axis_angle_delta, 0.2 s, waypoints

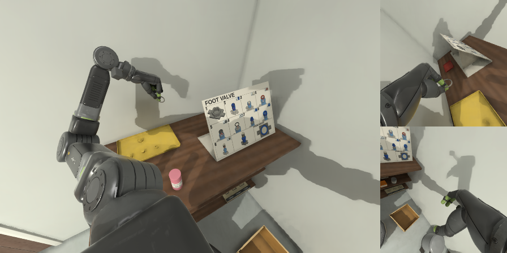R 349 -257 1237, 0 0 -100, 97 25 0, 62, tips 15 8 124, 24 85 125, 6 86 125, -10 40 66, -21 39 60. L 233 574 1115, 18 -3 -98, -97 17 -18, 0, tips 8 -46 123, 18 -46 124, 7 -44 64, -10 -42 57, -21 -41 52. Base. Head 55 38. Camera 66 72 1375, 42 64 -64, 82 -57 -4

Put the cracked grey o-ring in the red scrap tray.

right position: 0.0 0.0 0.0; rotation: 0.96 0.04 0.26 0.1; gripper: 6.3; thumb: 0.0 -0.1 0.0; index: 0.0 0.0 0.0; middle: 0.0 0.0 0.0; ring: 0.0 0.0 -0.1; little: 0.0 0.0 0.0
left position: 2.7 0.0 -0.7; rotation: 0.08 -0.83 -0.55 0.9; thumb: 0.7 -0.6 -0.1; index: 0.0 0.3 -0.1; middle: 0.0 0.0 0.0; ring: 0.0 0.0 0.0; little: 0.0 0.0 0.0
base: 0.0 0.0 0.0
